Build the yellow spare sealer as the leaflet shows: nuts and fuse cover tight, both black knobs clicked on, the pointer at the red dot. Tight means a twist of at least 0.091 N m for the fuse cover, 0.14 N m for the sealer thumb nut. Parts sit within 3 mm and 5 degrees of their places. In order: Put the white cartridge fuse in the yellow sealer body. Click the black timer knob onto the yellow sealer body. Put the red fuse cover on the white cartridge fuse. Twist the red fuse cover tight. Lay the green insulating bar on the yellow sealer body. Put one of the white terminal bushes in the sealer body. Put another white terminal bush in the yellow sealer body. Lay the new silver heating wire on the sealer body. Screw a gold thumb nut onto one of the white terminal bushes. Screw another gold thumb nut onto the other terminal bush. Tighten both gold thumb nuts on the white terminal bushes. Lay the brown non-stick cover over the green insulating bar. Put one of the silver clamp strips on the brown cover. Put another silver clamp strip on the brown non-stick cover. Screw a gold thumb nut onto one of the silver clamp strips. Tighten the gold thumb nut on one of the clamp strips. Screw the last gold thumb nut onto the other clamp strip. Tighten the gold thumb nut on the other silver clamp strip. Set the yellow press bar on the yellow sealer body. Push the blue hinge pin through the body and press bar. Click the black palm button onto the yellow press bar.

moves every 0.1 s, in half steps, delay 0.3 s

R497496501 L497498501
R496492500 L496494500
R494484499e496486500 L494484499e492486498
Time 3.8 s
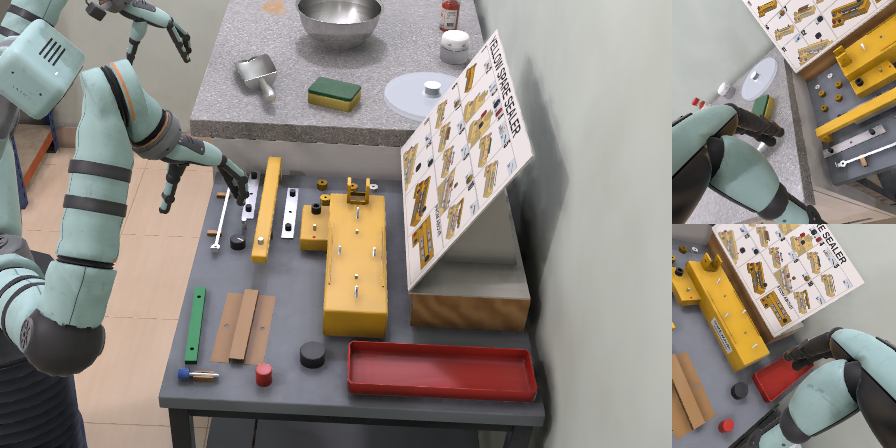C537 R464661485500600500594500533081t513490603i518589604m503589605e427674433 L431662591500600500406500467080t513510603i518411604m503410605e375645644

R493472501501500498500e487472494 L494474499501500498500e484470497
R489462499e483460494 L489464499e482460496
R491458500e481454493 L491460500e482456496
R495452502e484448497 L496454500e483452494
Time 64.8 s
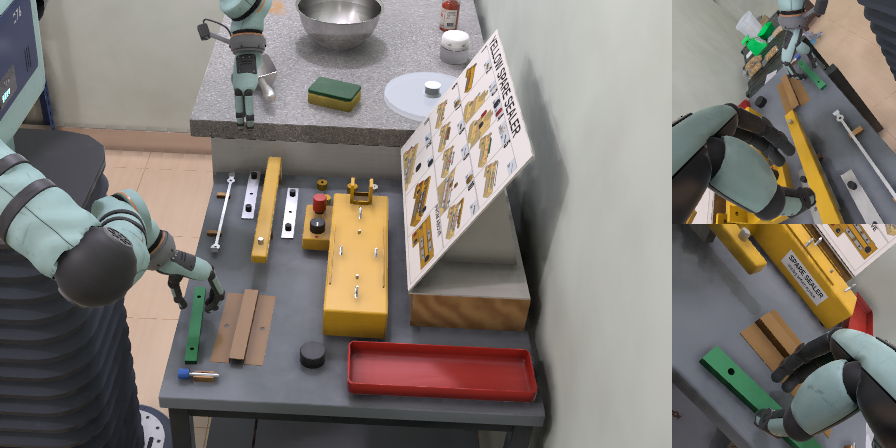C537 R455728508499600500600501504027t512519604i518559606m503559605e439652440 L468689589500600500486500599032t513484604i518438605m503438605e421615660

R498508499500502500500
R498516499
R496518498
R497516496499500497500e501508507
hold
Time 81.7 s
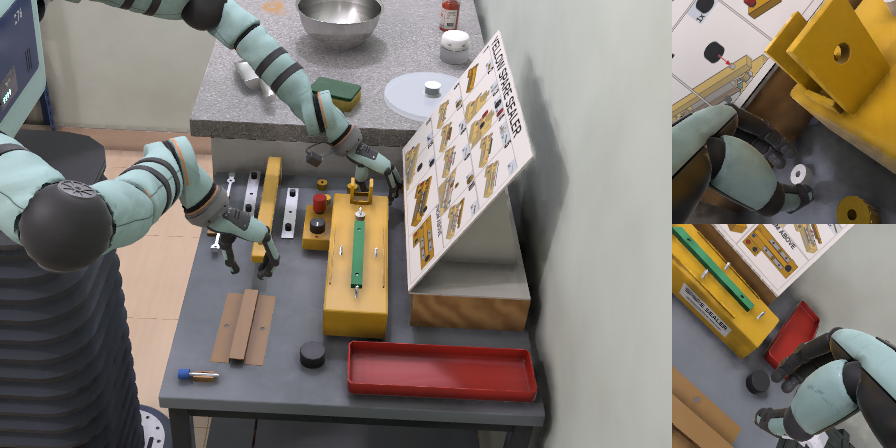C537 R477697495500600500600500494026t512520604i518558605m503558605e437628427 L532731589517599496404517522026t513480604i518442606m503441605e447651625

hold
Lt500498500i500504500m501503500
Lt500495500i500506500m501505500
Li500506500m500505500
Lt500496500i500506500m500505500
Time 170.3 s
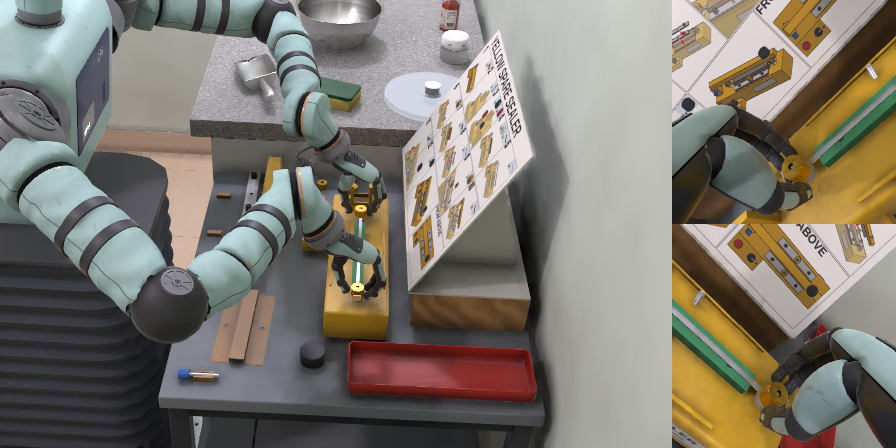C537 R518715505499600500600501492021t510523603i518557604m502557606e458667442 L521715558500600499400500502023t512478604i518443606m503443605e478659631

R498476499i500500501
R497476501
R497482501
hold
hold
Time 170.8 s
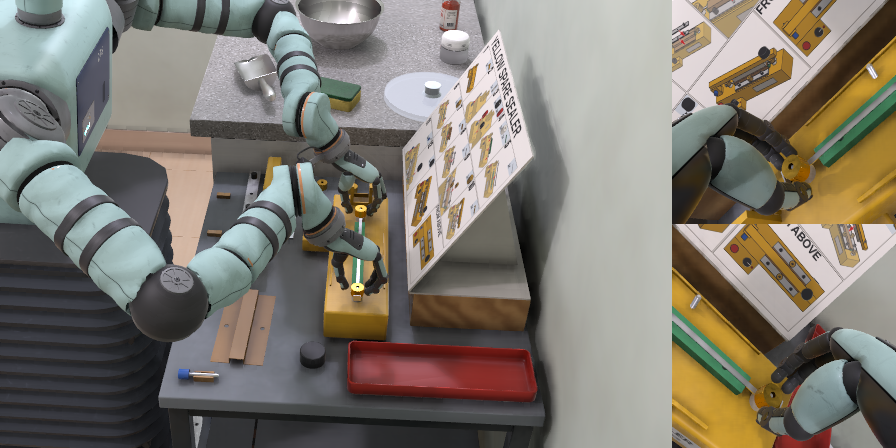C537 R518712505499600500600501492024t512521604i518557605m503558605e458666441 L521715558500600499400500502023t512478604i518443606m503443605e478659631

R499496502
hold
L498496499t500495500i500506500m500505500
L499496497
L498498495t500495500i500502500m500505500
L497498496t500495500m500505500
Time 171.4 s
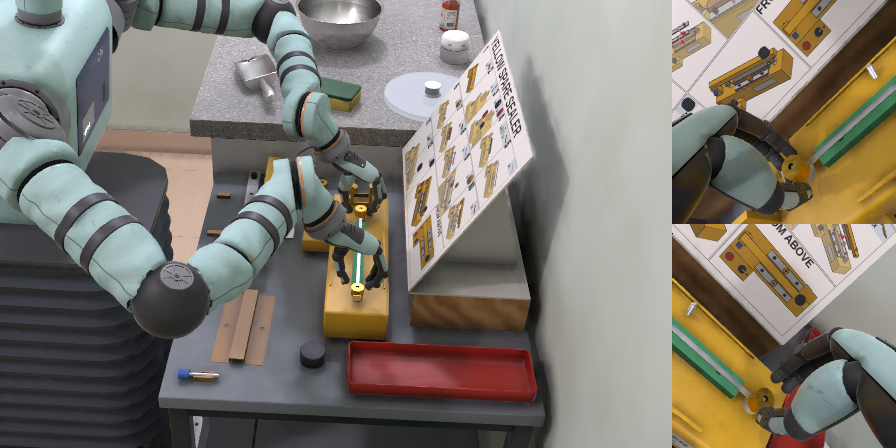C537 R518710505499600500600501492024t512521604i518557605m503558605e458665441 L521715558500600499400500501023t512478604i518443606m503443605e478659631

L498498499500508500500t500495500m500505500
L497498501500522500500t500494500m500506500
L497500501500534500500t500493499m500501499
L498500499500538500500t500492499
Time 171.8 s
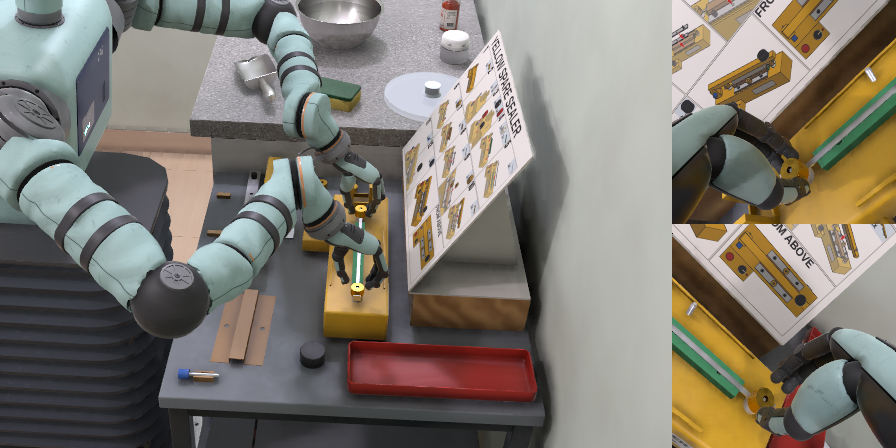C537 R518710505499600500600501492024t512521604i518557605m503558605e458665441 L521714558500600499400500501014t513474605i518445606m503449606e478659630

L498500499500538500500t500492499
R498498499 L500502500500540500500t500491497i499507498m501505498
L500500500498540499500t501485494i499512497m501508498
L498500499498538499500t501477489i499516494m501510496
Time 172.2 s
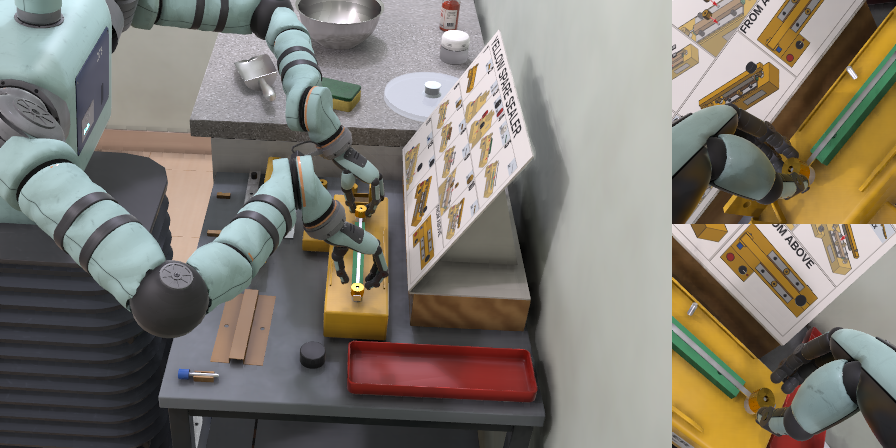C537 R518710506499600500600501492024t512521604i518557605m503558605e458665441 L521714558500600500403500523011t513471605i518445606m503450606e476658634

L498500499499538502500t500475488
L497500496499538502500i499515494
L497498496500532500500t498476489
hold
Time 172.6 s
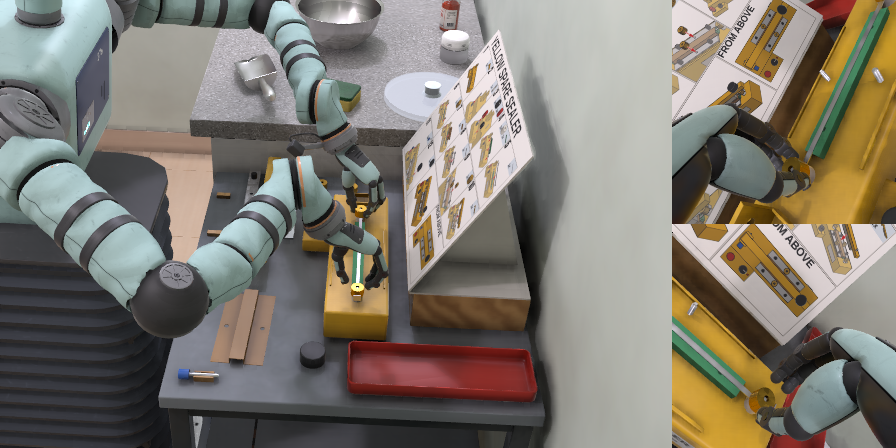C537 R518710505499600500600501492024t512521604i518557605m503558605e458665441 L521714558500600499414501551009t516470605i518447606m503451606e475657639

L497498496500504500500
hold
Lt496475489
hold
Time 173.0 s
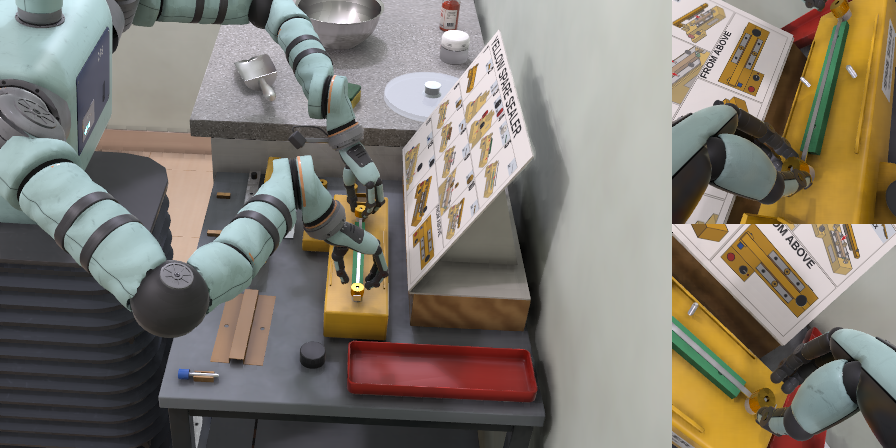C537 R518710506499600500600501492024t512521604i518557605m503558605e458665441 L521714558500600500426500568009t517471605i517446605m502451605e474656640

hold
L498494499t497486495i500508497m501505498
L499490502t500499500i500501500m500501500
Lt500501500i500499500m500499500
Lt500501500m500498500
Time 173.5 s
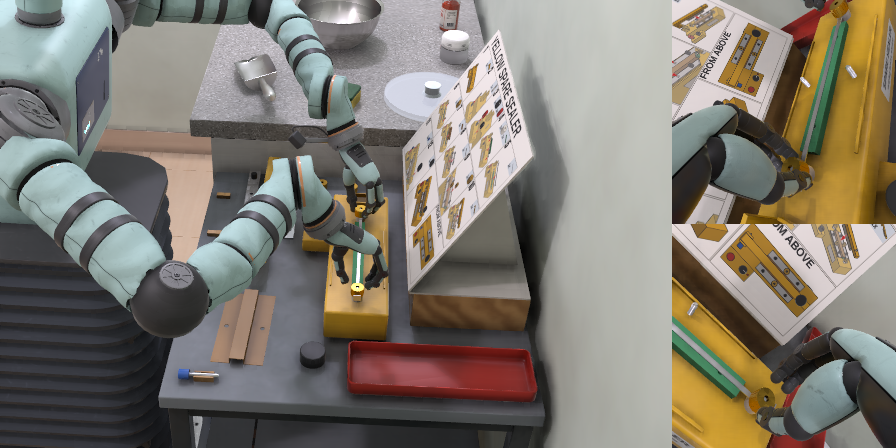C537 R518710505499600500600501492024t512521604i518557605m503558605e458665441 L521714558500600500426500568010t517471605i517446605m502451605e474656640

Lt499501500i500498500m500497500
Lt499502500i500498500m500497500
Lt498507499i500494499m500492499
Lt497506499i500496500m501494500
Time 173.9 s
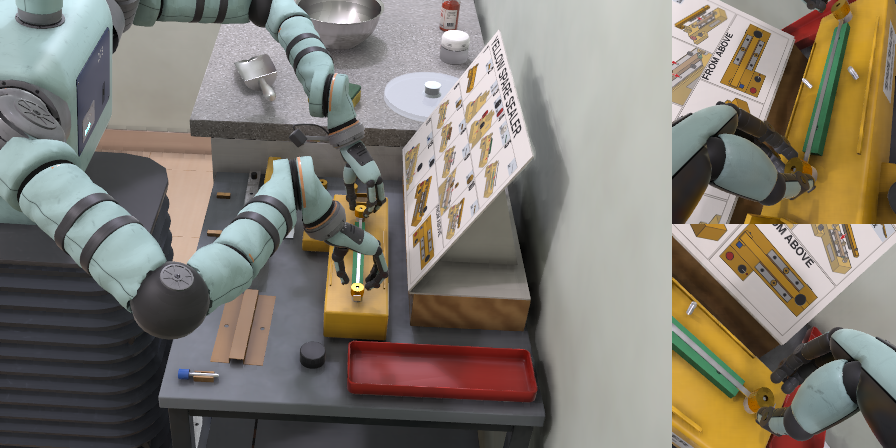C537 R518710505499600500600501492024t512521604i518557605m503558605e458665441 L521714558500600499427500568015t518474606i518444606m502449606e474655641

Lt497503499i500499500m501496500
Lt497500500i500502500
L496502498i500503500
L495504497500496500500
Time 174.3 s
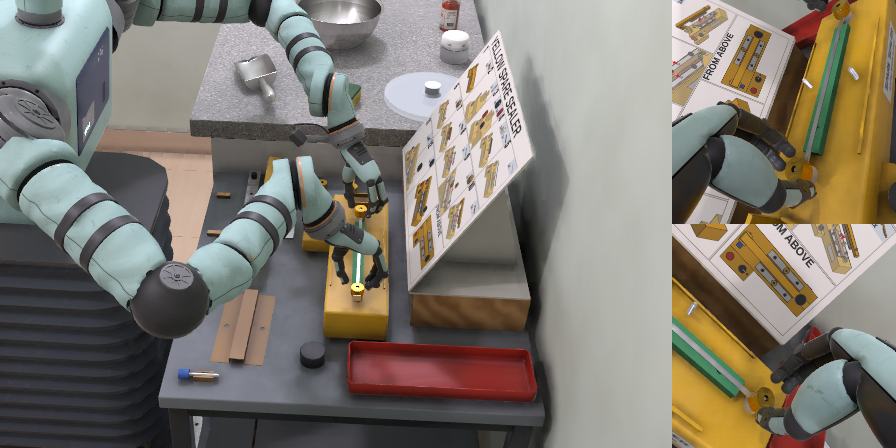C537 R518710505499600500600501492024t512521604i518557605m503558605e458665441 L521714558500600499427500568026t515480605i518439605m502443605e474655641

L496502498500482500500
L496498498500470500500
L498498499500464500500
L498498499501462498500
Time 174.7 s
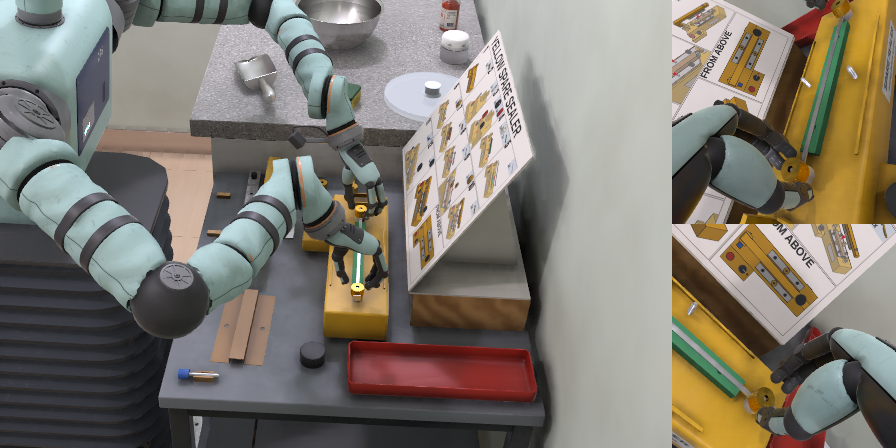C537 R518710505499600500600501492024t512521604i518557605m503558605e458665441 L521714558499600499424500565024t513479605i518442605m503442606e474656641

L496496498501462498500e509502480
L497496501500462500500
L497496501500462500500
L498498499501462498500
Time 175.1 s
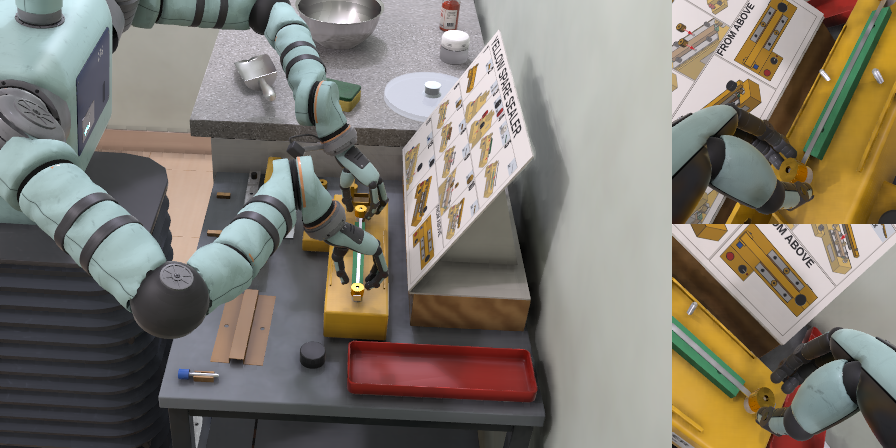C537 R518710505499600500600501492024t512521604i518557605m503558605e458665441 L521715558500600499410500543024t513479605i518442605m503442606e475658638

L498498499503462499500
L498498499502464501500
L498496499500480500500
hold
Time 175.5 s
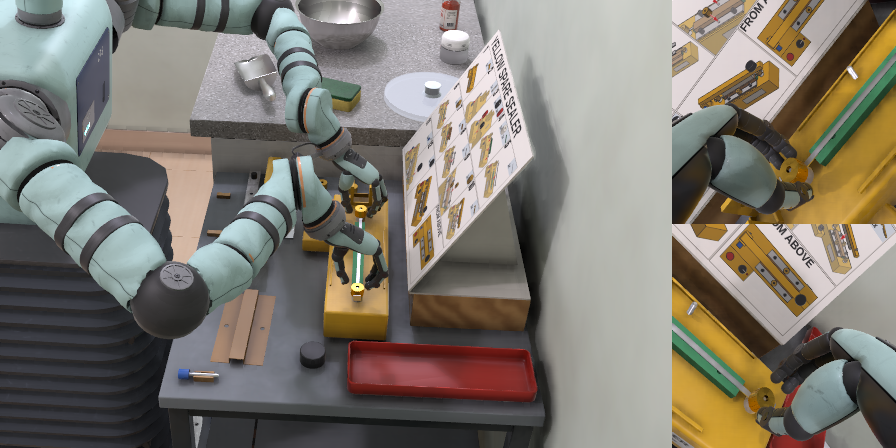C537 R518710505499600500600501492024t512521604i518557605m503558605e458665441 L521715558500600499401500515024t513479605i518442605m503442606e477658634

hold
Lt500498500i500501500m500501500
L497498501t500494500i500506500m500506500
hold
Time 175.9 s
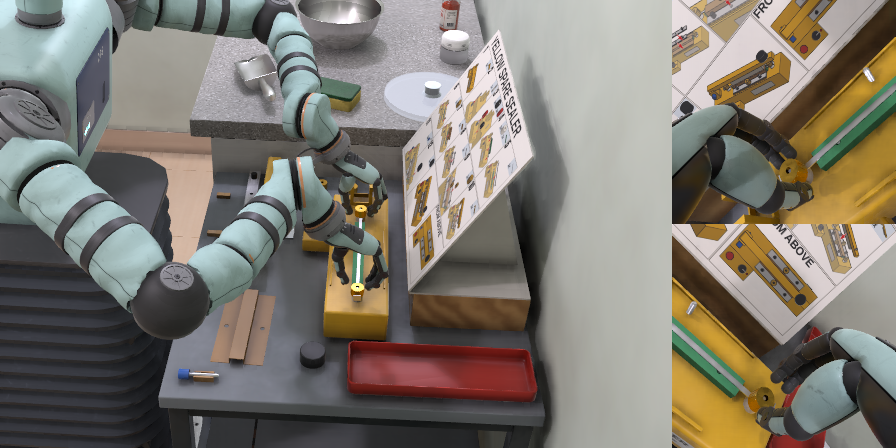C537 R518710505499600500600501492024t512521604i518557605m503558605e458665441 L521715557500600500400500502024t513479605i518442605m503442606e478659630

L499498502t500494500i500506500m500506500
Lt500499500i500501500
L497498501500498500500t500490497i500507498m501503499
Lt501481493i499512495m501505497
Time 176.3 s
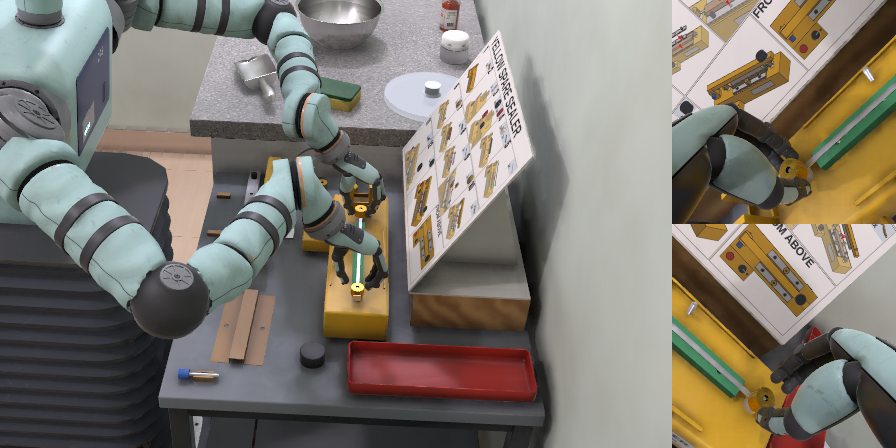C537 R518710505499600500600501492024t512521604i518557605m503558605e458665441 L521715557500600500400500502016t513475605i518446606m503447606e478659630

L497498501500510500500t502474490i499517494m501509496
L496500503500526500500t501479491
L496498503500536500500t500481492
L498500504500540500500i499515494
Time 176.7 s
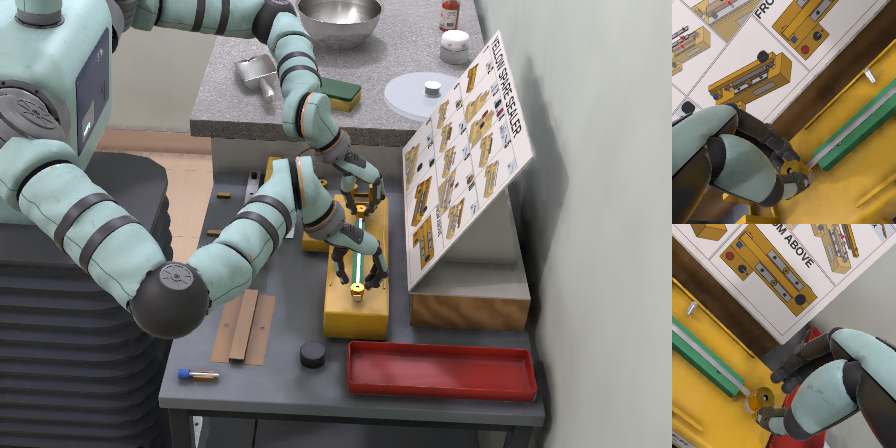C537 R518710505499600500600501492024t512521604i518557605m503558605e458665441 L521714557500600500400500502007t515469604i517450605m503449605e478659630

L497500501500540500500t497481492
L497500501500538500500
L496500503500538500500
L496500503500540500500t494480491
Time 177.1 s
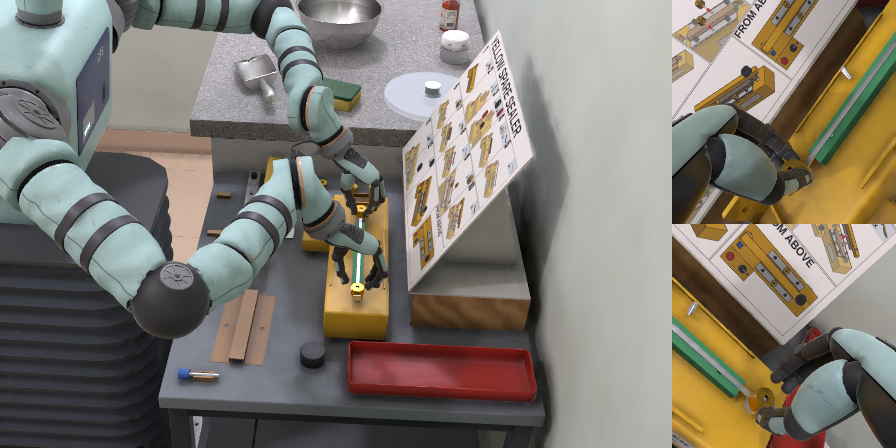C537 R518710505499600500600501492024t512521604i518557605m503558605e458665441 L521714558500600500404500529007t518469604i517449605m503450605e476658635

L496500503499540502500
L496500503499538502500e498484510
L498500504500528500500
L498500504500514500500t492480491
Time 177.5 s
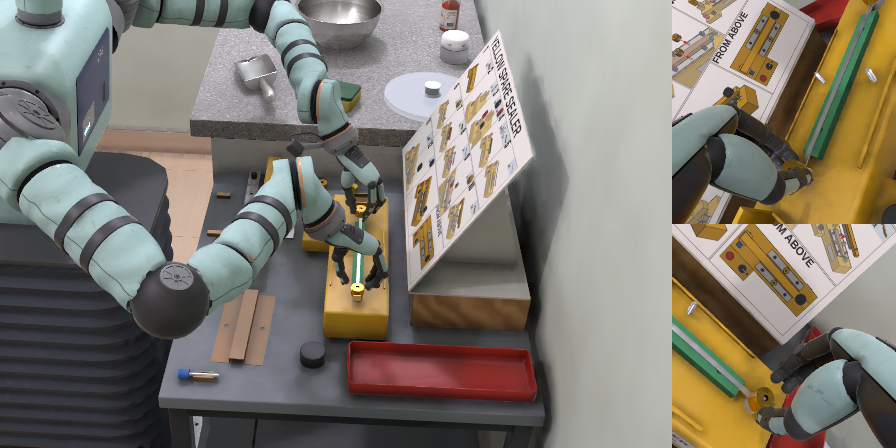C537 R518710505499600500600501492024t512521604i518557605m503558605e458665441 L521714558500600500416500555008t519470604i517448606m503450605e475657639

hold
hold
Lt490480491i500518493
hold
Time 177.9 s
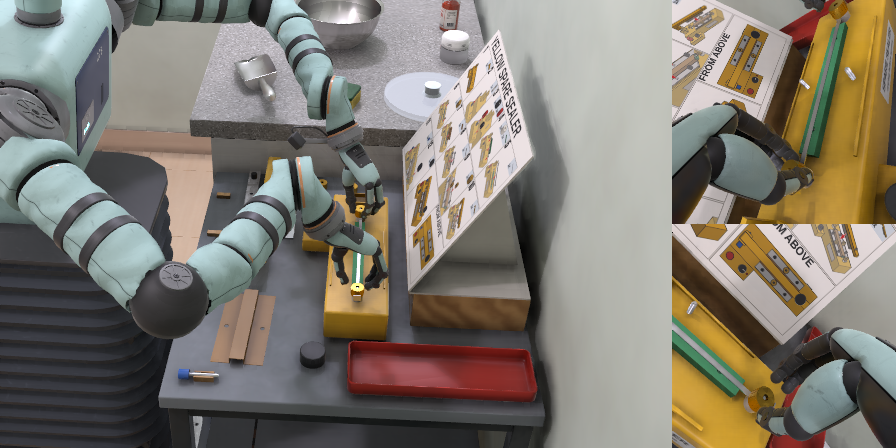C537 R518710505499600500600501492024t512521604i518557605m503558605e458665441 L521714558500600500427500568009t519470604i517448606m503449605e474655640

Lt489480491i499516493
hold
L499498502500500500500t488480491i497513495m501509496
hold
hold
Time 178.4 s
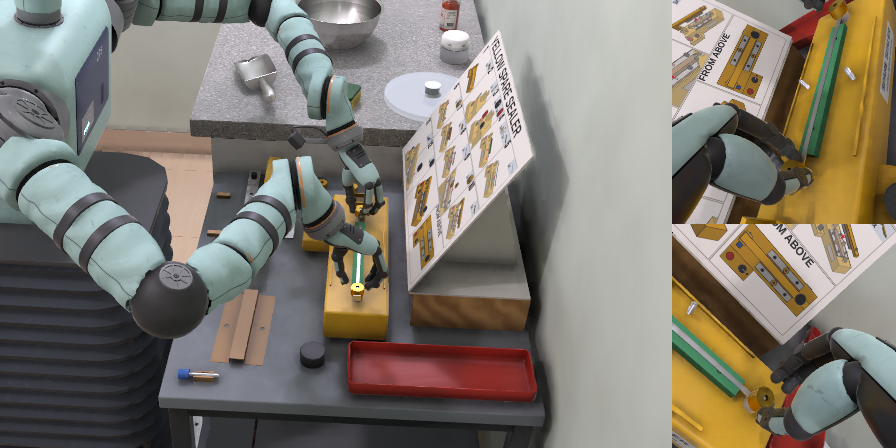C537 R518710505499600500600501492024t512521604i518557605m503558605e458665441 L521714558500600500427500568007t519470604i520451605m503449605e474655640

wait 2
Lt495489496i499508497m501505498
Lt499499500i500501500m500501500
Lt500501500i500499500m500499500
Lt499501500i500498500m500498500
Lt499502500i500498500m500497500
Lt498502500i500498500m500497500
Lt496507500i499494500m500494500
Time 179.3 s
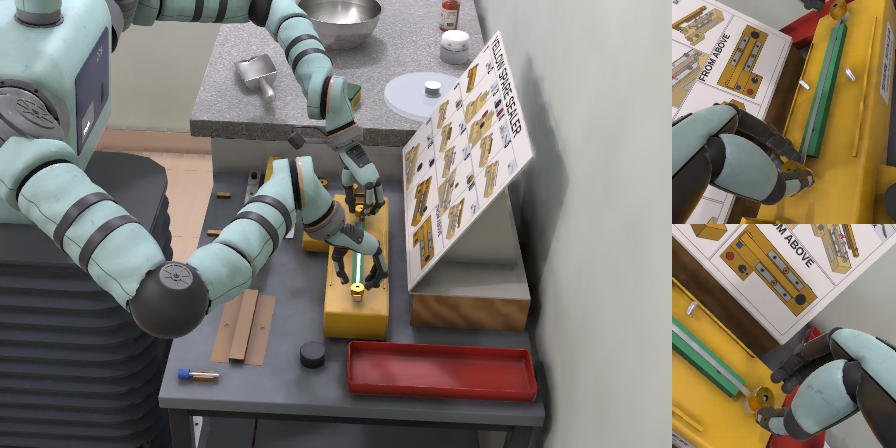C537 R518710505499600500600501492024t512521604i518557605m503558605e458665441 L521714557500600500426500568010t519471605i519449606m502448606e474655640

Lt494507499i499494499m501496499
Lt493507499i499496499
Lt497502500i499499500m501500500
L496496500500494500500
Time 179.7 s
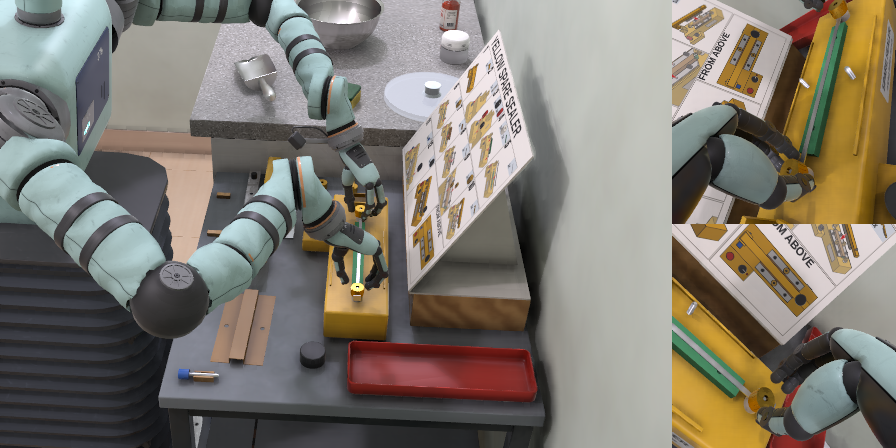C537 R518710505499600500600501492024t512521604i518557605m503558605e458665441 L521715558500600500427500568020t517476605i519444606m502443606e474655640

L497498501500478500500
L497498501500466500500t500499500i500501500
L497498501500462500500
L498498499501462498500
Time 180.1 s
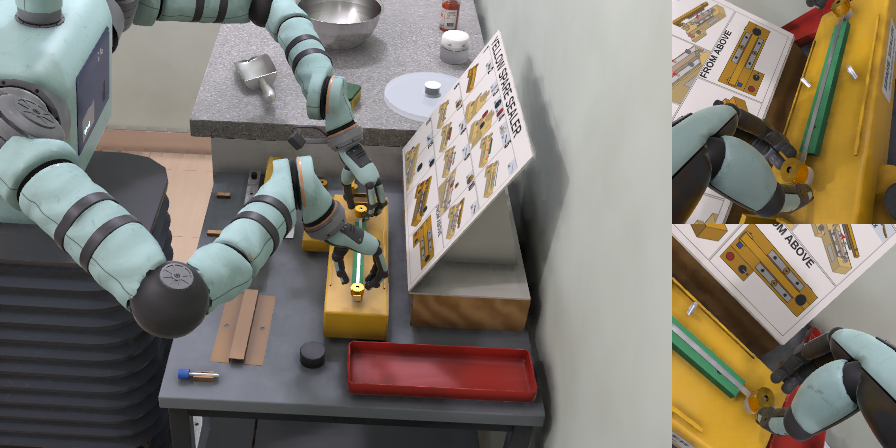C537 R518710505499600500600501492024t512521604i518557605m503558605e458665441 L521714558500600500424500565025t513480604i518442605m503442605e474655640

L498498499501462498500
L498498499500462500500
L498496499500462500500
L497496501501462498500
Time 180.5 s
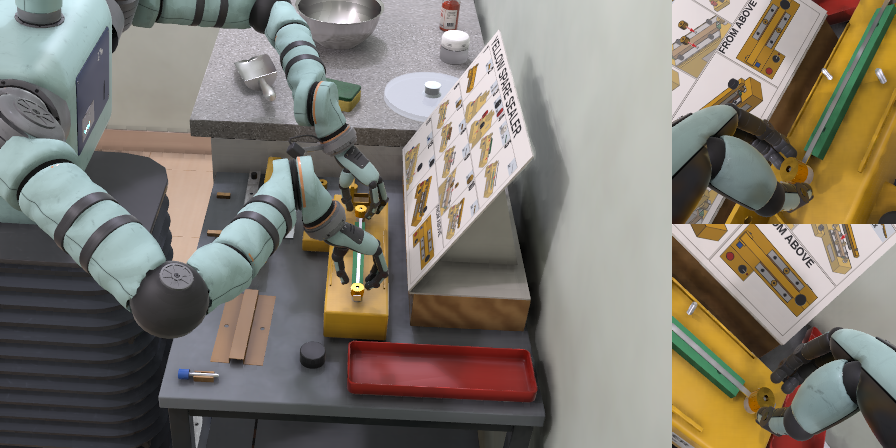C537 R518710505499600500600501492024t512521604i518557605m503558605e458665441 L521715558500600500409500540024t513479604i518442605m503442605e475657638

L497498501500462500500
L498498499500470500500
L498496499503484499500
hold
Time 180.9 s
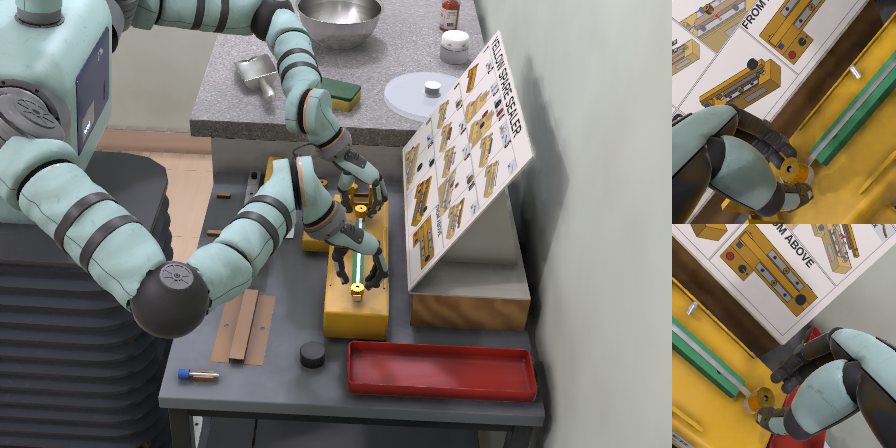C537 R518710505499600500600501492024t512521604i518557605m503558605e458665441 L521715558500600500401500512024t513479604i518442605m503442605e477659633

L497498501500500500500
hold
L497496501
hold
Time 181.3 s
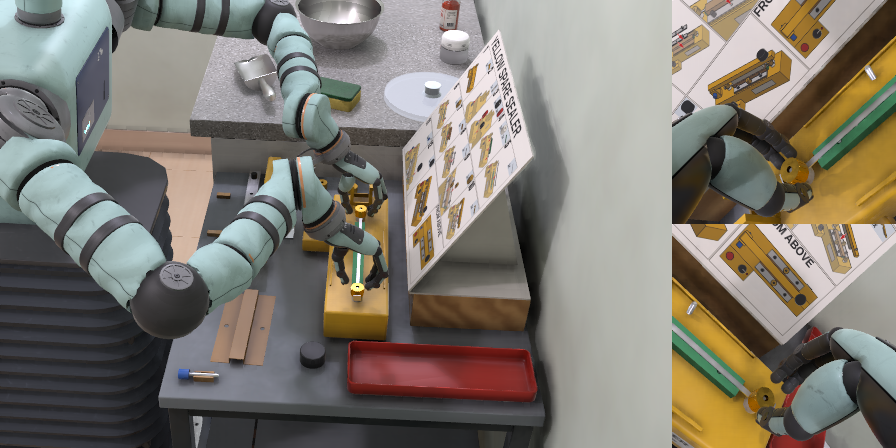C537 R518710505499600500600501492024t512521604i518557605m503558605e458665441 L521715558500600501400500501024t513479604i518442605m503442605e478659630

hold
L498496499
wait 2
Lt500499500i500503500m500503500
Lt500496500i500506500m500505500
Lm500505500
L496498498t500496500m500506500
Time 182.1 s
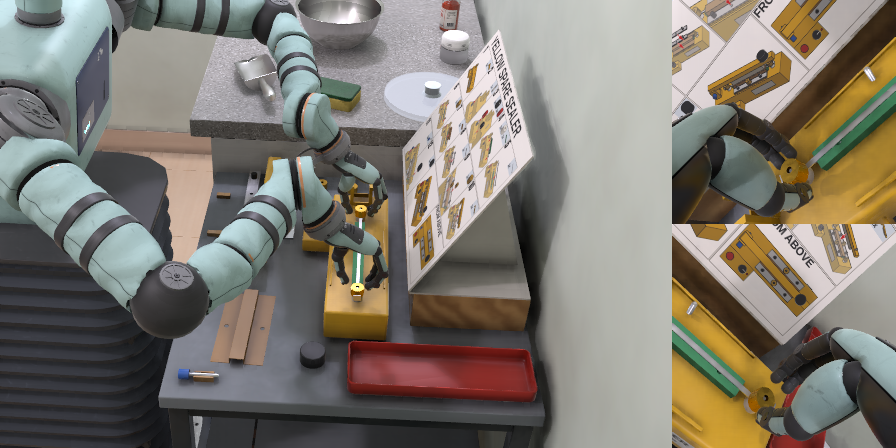C537 R518710505499600500600501492024t512521604i518557605m503558605e458665441 L521714558500600500400500502024t513479604i518442605m503442605e478659630

Lt500496500i500500499m500506499
Lm500501499
Lt500498500i500504499m500502499
Lt501490497i499510498m501505498
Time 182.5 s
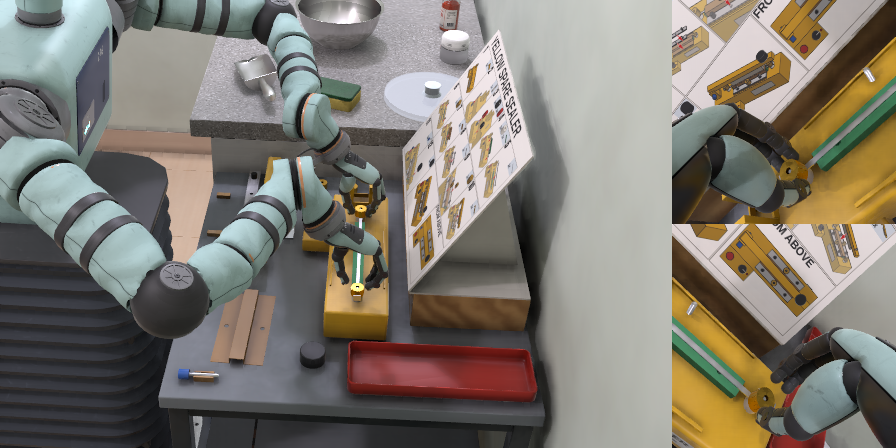C537 R518710505499600500600501492024t512521604i518557605m503558605e458665441 L521715557500600500400500502016t513475604i518446606m503447606e478659630

L497496501500502500500t502482493i499515495m501509496
L497496501500516500500t502480492i499516494m501510496
L497496501500530500500t501483493i499514495
L497496501500536500500t500487496i499510497m500507498
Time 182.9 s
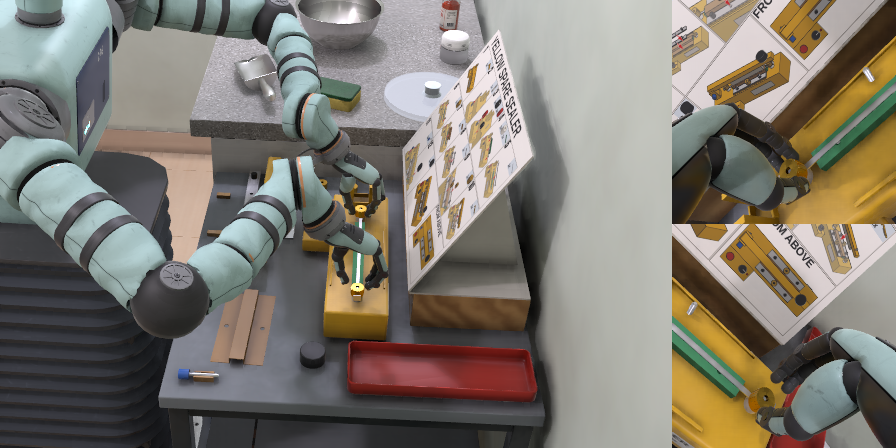C537 R518710505499600500600501492024t512521604i518557605m503558605e458665441 L521715557500600500400500502013t513473604i518447605m503448606e478659630

L496496500500538500500e493490523
L496496500500538500500
L497496501500538500500t498485495i499513496m501507497
L497496501499538502500t497483493i499514495m501508496
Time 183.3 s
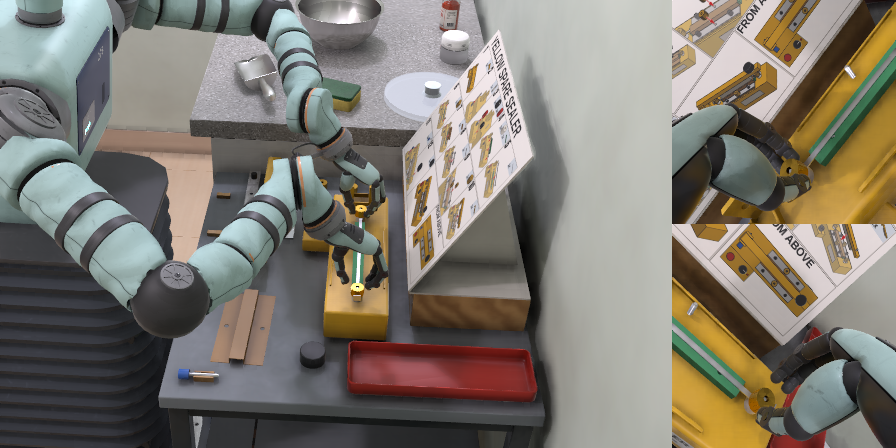C537 R518710505499600500600501492024t512521604i518557605m503558605e458665441 L521715558500600501403500524012t515473604i518448605m503449606e477659633

L496496503497540501500t497481492i499515494m501509496
L496496503498540499500
L496496503500536500500t495482493
L497496501500524500500i500516494
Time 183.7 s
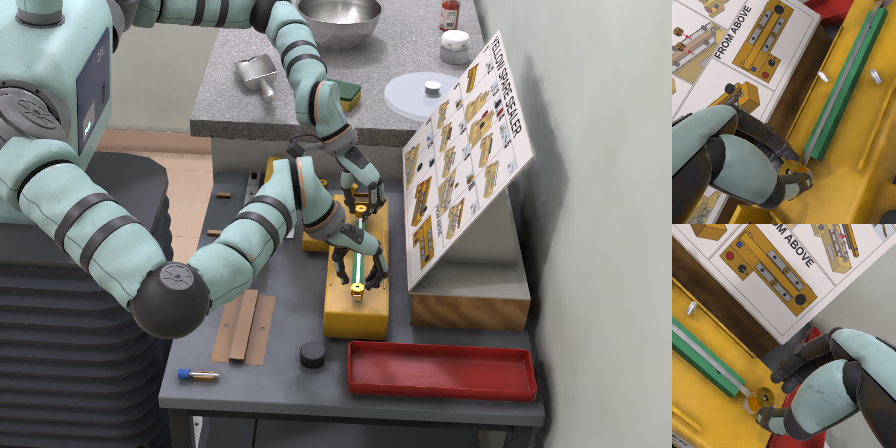C537 R518710505499600500600501492024t512521604i518557605m503558605e458665441 L521715557500600500414500551010t517472604i517448605m503449605e475657638

Lt492483493
hold
hold
Lt491482493m501507497
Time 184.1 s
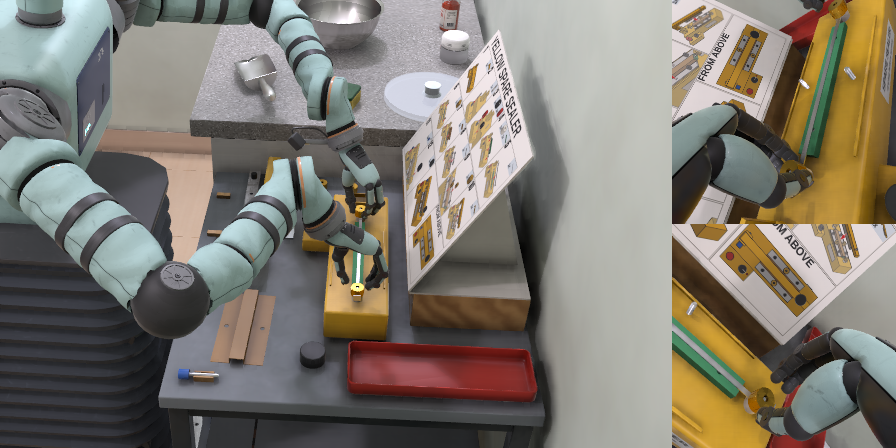C537 R518710505499600500600501492024t512521604i518557605m503558605e458665441 L521715557500600500427500568009t519471604i516448605m503450605e474655640

Lt490482493
hold
Lt489482492
L496496503
hold
Lt489482492
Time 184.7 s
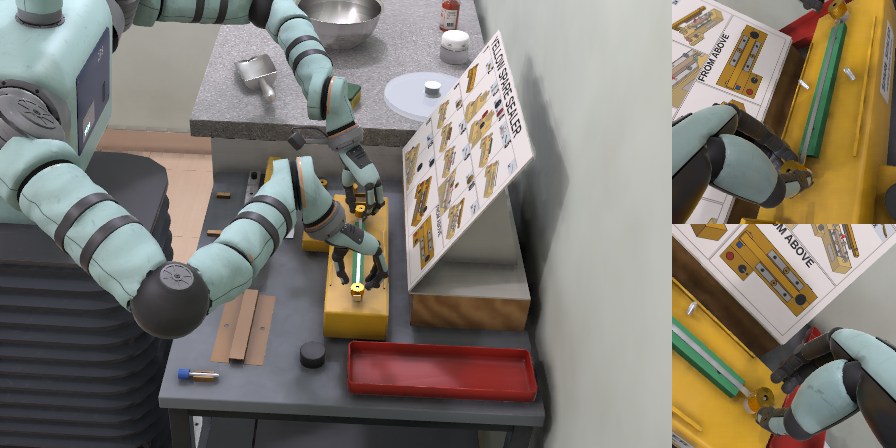C537 R518710505499600500600501492024t512521604i518557605m503558605e458665441 L521715557500600500427500568010t518472604i516448605m503450605e474655640

hold
Lt493486494i501514495m501506497
Lt496495498i501505498m501503499
Lt500501500i499500500m500499500
